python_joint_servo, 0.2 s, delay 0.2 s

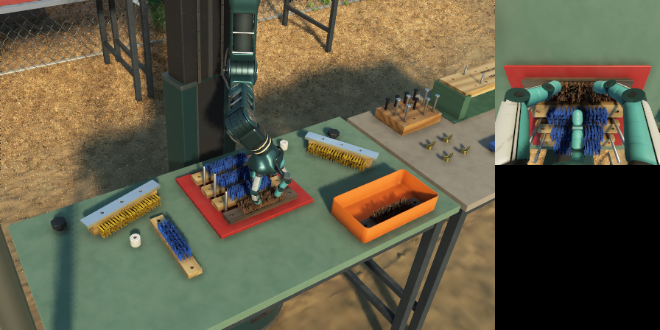R joints 41 -8 102 40 -94 92, 315 -111 81, 0 0 -100, -64 -77 0, 58, tips 0 -38 152, 32 18 152, -33 19 152. Torso joints 835. Base. Camera 1107 -924 1044, -58 54 -61, 66 75 4
arm.servo_j([0.720, -0.136, 1.785, 0.703, -1.649, 1.602])
arm.gripper.move(0.058)
arm.move_thumb(0.000, -0.038, 0.152)
arm.move_index(0.032, 0.018, 0.152)
arm.move_middle(-0.033, 0.019, 0.152)
torso.move(0.835)
base.move(0.000, 0.000, 0.000)

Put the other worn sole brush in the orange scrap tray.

arm.servo_j([0.715, -0.133, 1.688, 0.693, -1.571, 1.544])
arm.gripper.move(0.051)
arm.move_thumb(0.000, -0.034, 0.152)
arm.move_index(0.029, 0.016, 0.152)
arm.move_middle(-0.029, 0.017, 0.152)
